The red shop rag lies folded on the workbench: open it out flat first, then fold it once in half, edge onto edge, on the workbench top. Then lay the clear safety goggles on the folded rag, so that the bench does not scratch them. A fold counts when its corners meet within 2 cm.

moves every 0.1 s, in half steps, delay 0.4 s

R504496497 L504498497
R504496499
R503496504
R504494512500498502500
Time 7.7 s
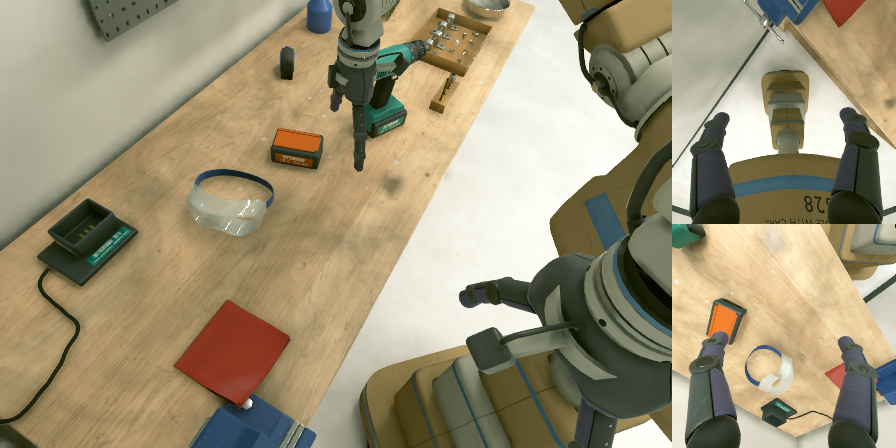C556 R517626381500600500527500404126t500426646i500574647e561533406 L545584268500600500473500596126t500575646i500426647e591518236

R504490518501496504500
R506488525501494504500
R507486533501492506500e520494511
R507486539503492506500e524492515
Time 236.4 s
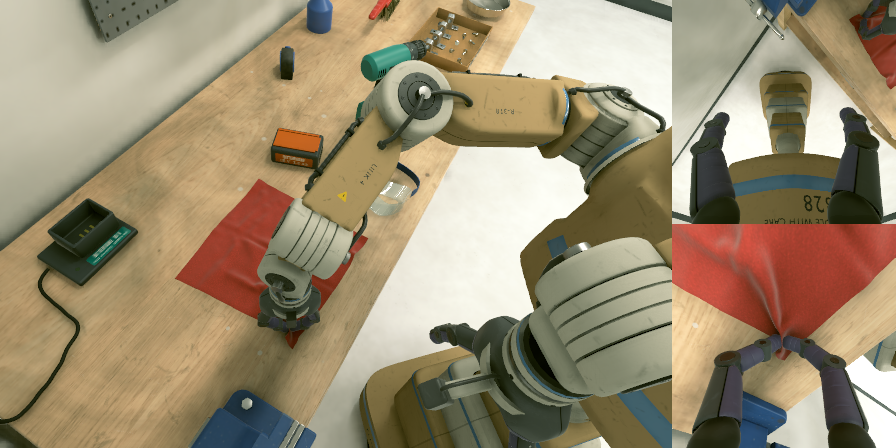C556 R496674311499600500600501510000t500491643i500505642e531583348 L544609268500600500473500596126t500575646i500426647e595538235

R519474534502530500500t500510496e503482534
R521478535502534500500t500509496i500489495e505480534
R524480539500536498500t500509497i500489496e505484540
R524482539500536498500i500490496e507484539
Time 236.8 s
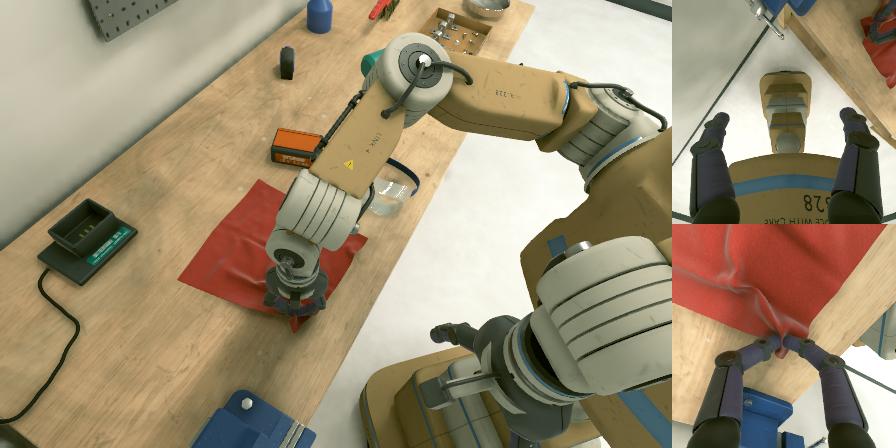C556 R499667316500600500600500494000t500490644i500505643e531579355 L545609268500600500473500596126t500575646i500426647e595538235

R522484539500536500500e509482535
R521488537500538500500i500489495
R521490535500538498500
R521496533502536498500
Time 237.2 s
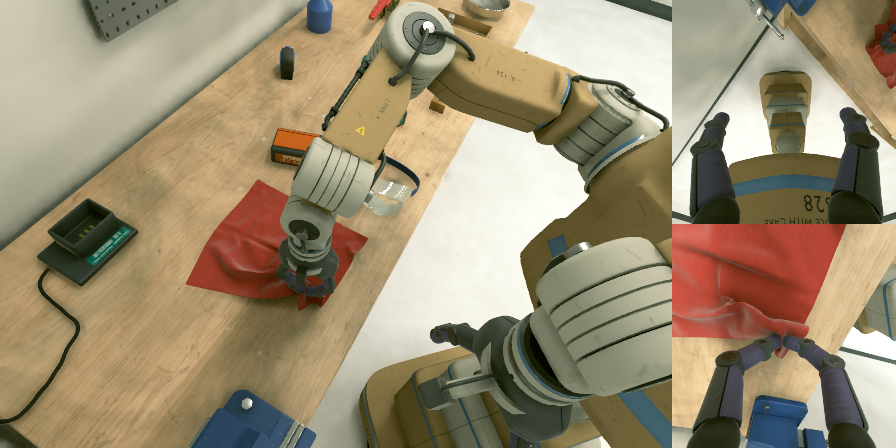C556 R503663325500600500595500470000t500490645i500506644e532575365 L545609268500600500473500596126t500575646i500426647e595538235

R519500534502538500500
R519502534500538500500e508500531
R519502534500536500500e510494527
R521504533500536498500e510498527
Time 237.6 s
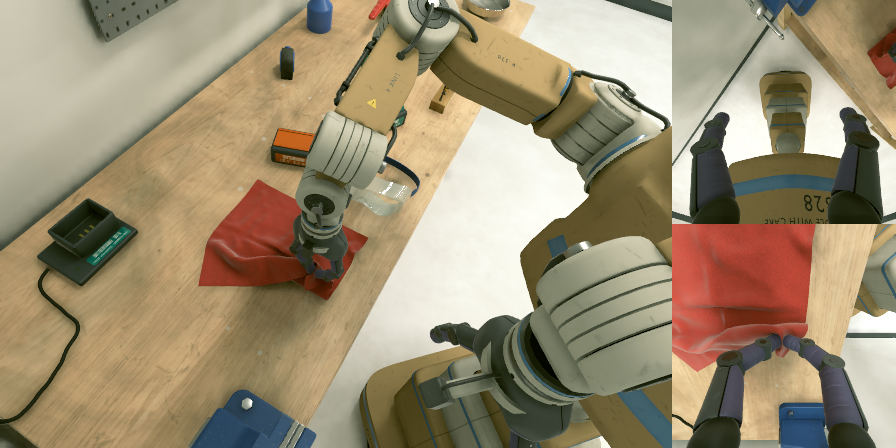C556 R507662333500600500583500445000t500490645i500506644e534573374 L545609268500600500473500596126t500575646i500426647e595538235

R520508532500538498500
R518510530502538500500
R516512528502536500500
R516514526500534500500
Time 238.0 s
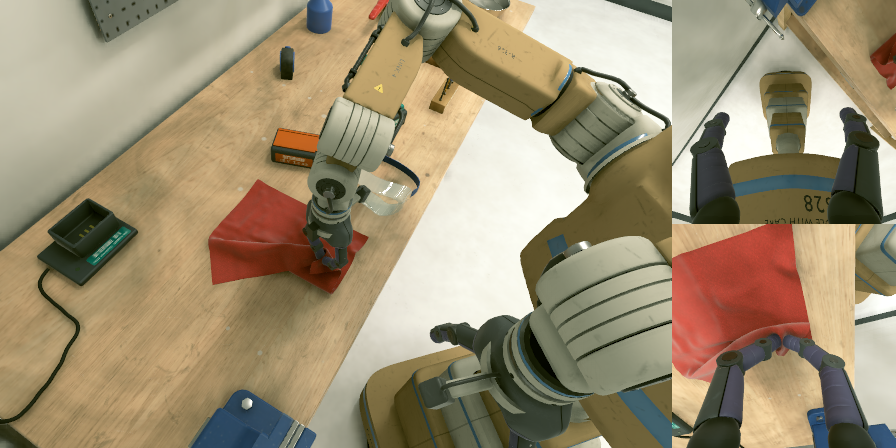C556 R510663340500600500565500424000t500490645i500506644e536573381 L545609268500600500473500596126t500575646i500426647e595538235

R513514522500532500500
R510510517500524500500
R508506511500516500500
R507502505500508500500
